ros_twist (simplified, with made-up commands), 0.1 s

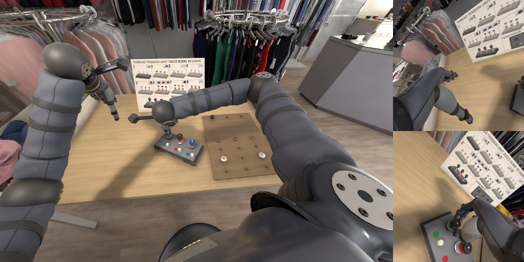R 548 -114 86, 0 0 -100, 95 -30 0, 18, tips 15 30 123, 23 64 125, 6 63 124, -10 40 61, -21 40 55. L 609 47 238, 0 0 -100, -100 0 0, 96, tips 15 12 123, 21 -106 124, 4 -106 125, -13 -107 122, -28 -104 102. Base. Camera 120 -37 540, 59 -32 -74, -47 -88 0

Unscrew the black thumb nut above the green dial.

right_twist: {linear: {x: 0.000, y: 0.000, z: 0.000}, angular: {x: 0.00, y: 0.00, z: 0.40}}
right_gripper: {position: 0.003}
right_thumb: {thumb_x: 0.000, thumb_y: 0.000, thumb_z: 0.000}
right_index: {index_x: -0.003, index_y: -0.010, index_z: -0.001}
right_middle: {middle_x: 0.000, middle_y: 0.000, middle_z: 0.000}
right_ring: {ring_x: 0.000, ring_y: 0.005, ring_z: -0.016}
right_little: {little_x: -0.001, little_y: 0.005, little_z: -0.013}
left_twist: {linear: {x: 0.000, y: 0.000, z: 0.000}, angular: {x: 0.00, y: 0.00, z: 0.00}}
left_gripper: {position: 0.096}
left_thumb: {thumb_x: 0.000, thumb_y: 0.000, thumb_z: 0.000}
left_index: {index_x: 0.000, index_y: 0.000, index_z: 0.000}
left_middle: {middle_x: 0.000, middle_y: 0.000, middle_z: 0.000}
left_ring: {ring_x: 0.000, ring_y: 0.000, ring_z: 0.000}
left_little: {little_x: 0.000, little_y: 0.000, little_z: 0.000}
cmd_vel: {linear: {x: 0.000, y: 0.000}, angular: {z: 0.00}}
